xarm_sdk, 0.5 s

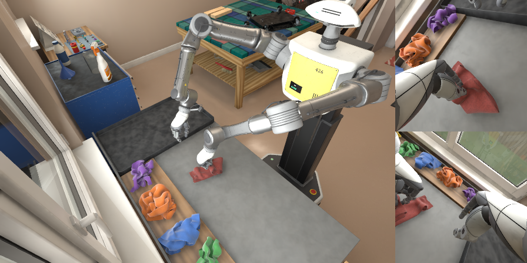R 642 -326 141, -2 9 -100, 98 17 0, 17, tips 15 28 134, 16 73 135, 7 48 81, -11 44 72. L 603 -136 64, -37 14 -92, -85 33 40, 0, tips 18 -49 134, 18 -66 136, 7 -48 68, -11 -47 60. Base. Camera 1027 450 1061, -37 -59 -72, -81 59 -7
right.set_servo_cartesian([641.6, -326.1, 141.3, -179.8, -5.5, 100.0])
right.set_gripper_position(136)
right.move_thumb(14.8, 27.7, 134.3)
right.move_index(16.4, 73.5, 135.4)
right.move_middle(7.0, 47.5, 80.6)
right.move_ring(-10.9, 43.5, 71.6)
left.set_servo_cartesian([603.0, -136.1, 64.4, 156.5, 0.0, -111.3])
left.set_gripper_position(0)
left.move_thumb(18.4, -49.3, 133.8)
left.move_index(18.3, -66.2, 135.8)
left.move_middle(7.0, -48.5, 67.7)
left.move_ring(-11.2, -47.1, 60.0)
base.move(0.0, 0.0, 0.0)

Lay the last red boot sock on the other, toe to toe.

right.set_servo_cartesian([641.3, -325.7, 141.2, -179.7, -5.5, 100.1])
right.set_gripper_position(139)
right.move_thumb(14.8, 28.1, 134.6)
right.move_index(16.7, 73.4, 135.7)
right.move_ring(-10.9, 43.5, 71.7)
left.set_servo_cartesian([613.6, -145.0, 33.0, 150.2, 0.0, -103.9])
left.move_thumb(22.9, -84.4, 113.9)
left.move_index(24.5, -28.3, 116.1)
left.move_middle(7.0, -48.3, 67.7)
left.move_ring(-11.2, -47.2, 60.0)
